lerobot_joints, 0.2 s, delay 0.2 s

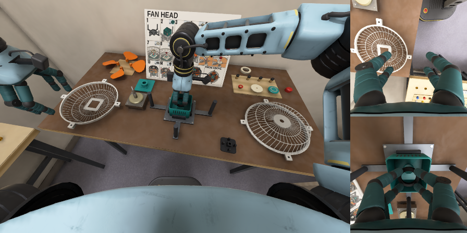R joints 116 19 -110 96 -66 77 80, 442 -24 78, 0 1 -100, -99 16 0, 20, tips 19 -18 130, 19 18 130, -19 19 131, -19 -19 130. L joints 121 84 -89 120 -70 115 -142, 344 350 195, 0 0 -100, -100 5 0, 69, tips 18 42 131, 19 -42 131, -19 -43 131, -19 42 131. Torso joints 580. Base. Head 0 57. Camera 123 2 446, 54 0 -84, 0 -100 0
{"right_j1.pos": 116.1, "right_j2.pos": 18.7, "right_j3.pos": -110.4, "right_j4.pos": 96.2, "right_j5.pos": -65.8, "right_j6.pos": 76.6, "right_j7.pos": 79.7, "right_grip.pos": 18, "right_thumb_x.pos": 19.1, "right_thumb_y.pos": -18.4, "right_thumb_z.pos": 130.4, "right_index_x.pos": 18.6, "right_index_y.pos": 18.3, "right_index_z.pos": 130.5, "right_middle_x.pos": -18.6, "right_middle_y.pos": 19.1, "right_middle_z.pos": 130.5, "right_ring_x.pos": -18.6, "right_ring_y.pos": -19.0, "right_ring_z.pos": 130.2, "left_j1.pos": 121.2, "left_j2.pos": 83.7, "left_j3.pos": -89.2, "left_j4.pos": 120.1, "left_j5.pos": -70.0, "left_j6.pos": 115.2, "left_j7.pos": -141.9, "left_grip.pos": 61, "left_thumb_x.pos": 18.4, "left_thumb_y.pos": 42.3, "left_thumb_z.pos": 131.3, "left_index_x.pos": 18.6, "left_index_y.pos": -42.4, "left_index_z.pos": 131.4, "left_middle_x.pos": -18.6, "left_middle_y.pos": -42.6, "left_middle_z.pos": 131.4, "left_ring_x.pos": -18.6, "left_ring_y.pos": 42.2, "left_ring_z.pos": 131.4, "t1.pos": 579.7, "forward.pos": 0.0, "left.pos": 0.0, "turn_left.pos": 0.0, "pan.pos": 0.1, "tilt.pos": 57.3}

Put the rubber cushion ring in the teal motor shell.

{"right_j1.pos": 113.8, "right_j2.pos": 18.3, "right_j3.pos": -112.2, "right_j4.pos": 97.0, "right_j5.pos": -68.3, "right_j6.pos": 73.8, "right_j7.pos": 80.6, "right_grip.pos": 5, "right_thumb_x.pos": 19.0, "right_thumb_y.pos": -13.8, "right_thumb_z.pos": 129.3, "right_index_x.pos": 18.6, "right_index_y.pos": 12.3, "right_index_z.pos": 128.5, "right_middle_x.pos": -18.6, "right_middle_y.pos": 12.2, "right_middle_z.pos": 128.6, "right_ring_x.pos": -18.6, "right_ring_y.pos": -12.9, "right_ring_z.pos": 128.0, "left_j1.pos": 121.2, "left_j2.pos": 83.7, "left_j3.pos": -89.2, "left_j4.pos": 120.1, "left_j5.pos": -70.0, "left_j6.pos": 115.2, "left_j7.pos": -141.9, "left_grip.pos": 62, "left_thumb_x.pos": 18.4, "left_thumb_y.pos": 42.6, "left_thumb_z.pos": 131.3, "left_index_x.pos": 18.6, "left_index_y.pos": -42.7, "left_index_z.pos": 131.6, "left_middle_x.pos": -18.6, "left_middle_y.pos": -43.0, "left_middle_z.pos": 131.6, "left_ring_x.pos": -18.6, "left_ring_y.pos": 42.6, "left_ring_z.pos": 131.4, "t1.pos": 579.7, "forward.pos": 0.0, "left.pos": 0.0, "turn_left.pos": 0.0, "pan.pos": 0.0, "tilt.pos": 57.3}
